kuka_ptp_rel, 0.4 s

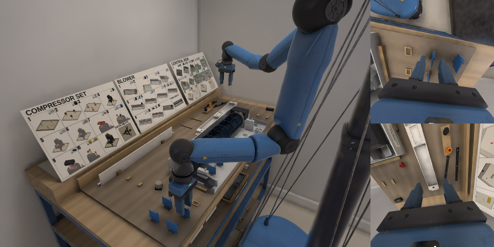R joints 24 38 65 0 -104 70, 603 -443 203, 0 0 -100, 100 -7 0, 51. L joints 44 -2 99 0 -97 -45, 325 456 62, 0 0 -100, 0 100 0, 34. Torso joints 806. Base. Camera -1 909 666, 50 -73 -46, -83 -56 -2

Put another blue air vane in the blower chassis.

L: PTP_REL {A1 0.23, A2 0.19, A3 -2.59, A4 0.01, A5 2.32, A6 -0.22}
L: GRIP(0.0)
